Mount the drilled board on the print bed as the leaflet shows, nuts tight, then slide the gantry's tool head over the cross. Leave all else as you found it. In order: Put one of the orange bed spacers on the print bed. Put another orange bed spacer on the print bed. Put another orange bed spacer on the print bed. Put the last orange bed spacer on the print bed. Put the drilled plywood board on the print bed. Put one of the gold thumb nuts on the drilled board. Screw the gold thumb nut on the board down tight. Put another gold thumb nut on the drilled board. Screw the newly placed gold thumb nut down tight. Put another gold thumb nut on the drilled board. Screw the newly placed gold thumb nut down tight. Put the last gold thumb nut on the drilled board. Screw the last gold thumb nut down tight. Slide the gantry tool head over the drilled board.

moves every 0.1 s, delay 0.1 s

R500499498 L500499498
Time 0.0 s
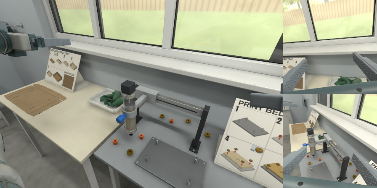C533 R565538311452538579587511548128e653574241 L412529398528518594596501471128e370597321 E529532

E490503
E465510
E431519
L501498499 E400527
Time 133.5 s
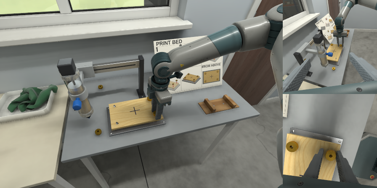C544 R517632351500600500532500405036e595531345 L405546297571544555562500421110e339587216 E486544

R501499499501466500500e498499501
R501499499501445500500
R501499499500433500500
R501499499500430500500e500502500
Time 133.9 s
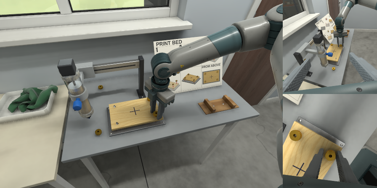C544 R517632351500600500567500426036e595531345 L405547297571544556562500421110e339587216 E486544

R501500499500429500500
R501500499500429500500e500499500
R501499499500429500500
R501499500501429500500
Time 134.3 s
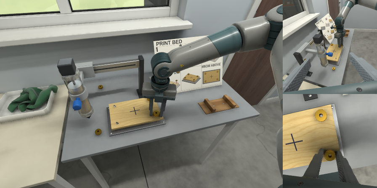C544 R517632351500600500600500500036e595532345 L405546297571544555562500421110e339587216 E486544

R501499500501429500500e500503501
R501500499500429500500
R501500499500429500500e501500500
R501500499500429500500
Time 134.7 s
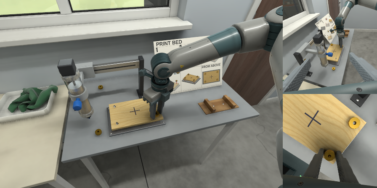C544 R517632351500600500568500574036e595533346 L405547297571544556562500421110e339587216 E486544

R501499500500429500500
R501499499500429500500e502501500
R501499499500429500500
R501499499500429500500
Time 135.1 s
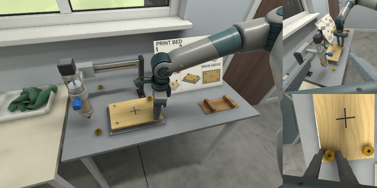C544 R517632351500600500491500600036e596533346 L405546297571544555562500421110e339587216 E486544

R501499500500429500500e499502501
R501499500500429500500
R501499500500429500500e501499500
R501500499500429500500
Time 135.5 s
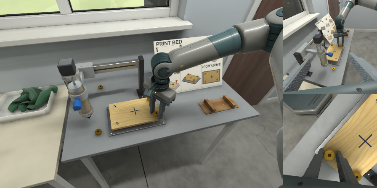C544 R517632351500600500420500560036e596533346 L405547297571544555562500421110e339587216 E486544

R501500499500429500500e501500500
R501499499500429500500
R501499499501429500500
R501499499501429500500e499502501
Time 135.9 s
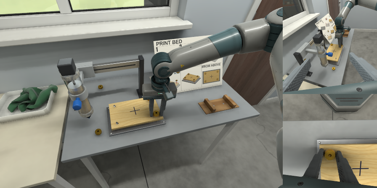C544 R517631351500600500400500491036e596533345 L405546297571544555562500421110e339587216 E486544

R501500499500429500500
R501500500500442500500
R501500500500464500500
hold
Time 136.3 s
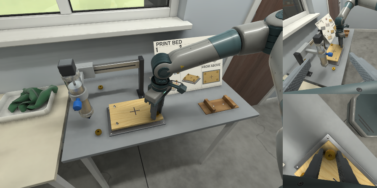C544 R517632351500600500442500419036e596535346 L405547297571544556562500421110e339587216 E486544

hold
R501499499500499500464
hold
hold
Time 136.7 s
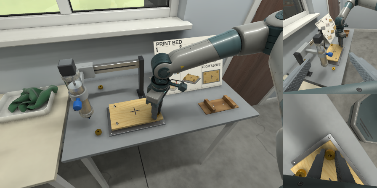C544 R517632351500600500449500414028e597535346 L405547297571544555562500421110e339587216 E486544

hold
R501499500501513500500e498497500
R501499500500535500500
R501499500500555500500e498497500
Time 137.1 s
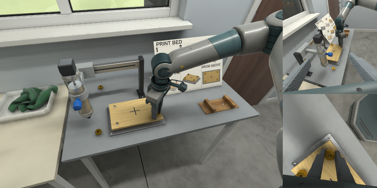C544 R517632351500600500446500416027e597535346 L405547297571544555562500421110e339587216 E486544

R501499500500567500500
R501499500500570500500e499496500
R501499500500571500500
R501499500500571500500
